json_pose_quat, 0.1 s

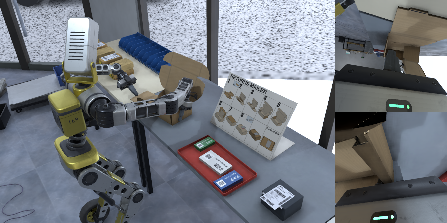R 492 -116 824, -35 -5 -94, 14 -99 0, 12. L 403 211 867, 14 -83 -54, 99 14 5, 0. Base. Camera -350 -1436 1948, 42 71 -57, 83 -55 -7
{"right": {"position": [0.492, -0.116, 0.824], "rotation": [0.011, 0.981, 0.069, -0.179], "gripper": 0.012}, "left": {"position": [0.403, 0.211, 0.867], "rotation": [0.377, 0.586, 0.653, -0.297], "gripper": 0.000}, "base": [0.000, 0.000, 0.000]}

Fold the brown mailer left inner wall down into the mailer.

{"right": {"position": [0.491, -0.117, 0.819], "rotation": [0.014, 0.980, 0.068, -0.189], "gripper": 0.004}, "left": {"position": [0.367, 0.196, 0.859], "rotation": [0.348, 0.601, 0.670, -0.262]}}
